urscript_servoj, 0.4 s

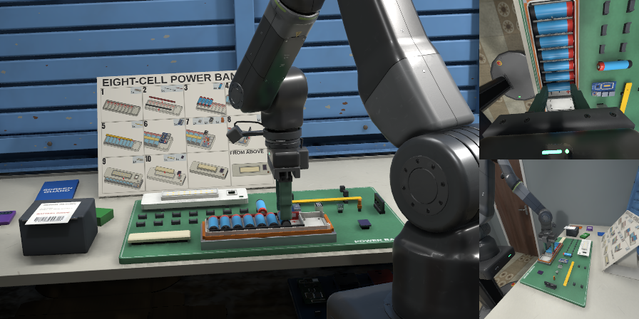R joints -18 39 102 0 40 121, 481 72 67, 0 0 -100, 97 -23 0, 44. Torso joints 474. Camera -613 470 476, 93 -27 -26, -29 -96 -4
servoj([-0.3189, 0.6800, 1.7715, 0.0073, 0.6922, 2.1151])
rq_move(153)
set_torso([0.474])

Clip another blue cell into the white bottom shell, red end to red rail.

servoj([-0.3184, 0.7051, 1.7749, 0.0076, 0.6643, 2.1144])
